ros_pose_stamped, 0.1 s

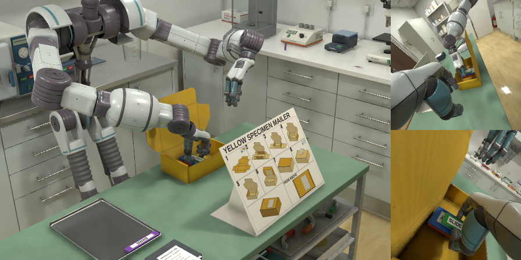R 680 -5 914, 0 0 -100, 1 100 0, 16, tips 24 33 133, 26 82 135, 9 55 81. L 652 246 1083, 3 -8 -100, -32 94 -9, 44, tips 21 -26 153, 30 -90 155, 6 -90 154. Base. Camera 1962 -1328 1905, -63 65 -42, 72 69 -2
right_pose: {position: {x: 0.6799, y: -0.0050, z: 0.9137}, orientation: {x: -0.007, y: -1.000, z: -0.001, w: 0.002}}
right_gripper: {position: 0.0155}
right_thumb: {thumb_x: 0.0244, thumb_y: 0.0328, thumb_z: 0.1332}
right_index: {index_x: 0.0260, index_y: 0.0822, index_z: 0.1348}
right_middle: {middle_x: 0.0086, middle_y: 0.0552, middle_z: 0.0807}
left_pose: {position: {x: 0.6518, y: 0.2462, z: 1.0834}, orientation: {x: -0.165, y: 0.985, z: -0.043, w: 0.006}}
left_gripper: {position: 0.0439}
left_thumb: {thumb_x: 0.0208, thumb_y: -0.0261, thumb_z: 0.1527}
left_index: {index_x: 0.0301, index_y: -0.0904, index_z: 0.1545}
left_middle: {middle_x: 0.0057, middle_y: -0.0904, middle_z: 0.1542}
base: {forward: 0.0000, left: 0.0000, turn_left: 0.000}

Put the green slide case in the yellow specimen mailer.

right_pose: {position: {x: 0.6799, y: -0.0049, z: 0.9138}, orientation: {x: -0.007, y: -1.000, z: -0.001, w: 0.002}}
right_gripper: {position: 0.0131}
right_thumb: {thumb_x: 0.0244, thumb_y: 0.0338, thumb_z: 0.1332}
right_index: {index_x: 0.0260, index_y: 0.0802, index_z: 0.1348}
right_middle: {middle_x: 0.0086, middle_y: 0.0547, middle_z: 0.0810}
left_pose: {position: {x: 0.6519, y: 0.2463, z: 1.0833}, orientation: {x: -0.165, y: 0.985, z: -0.043, w: 0.006}}
left_gripper: {position: 0.0441}
left_thumb: {thumb_x: 0.0209, thumb_y: -0.0258, thumb_z: 0.1527}
left_index: {index_x: 0.0300, index_y: -0.0902, index_z: 0.1545}
left_middle: {middle_x: 0.0057, middle_y: -0.0905, middle_z: 0.1542}
base: {forward: 0.0001, left: 0.0001, turn_left: 0.000}
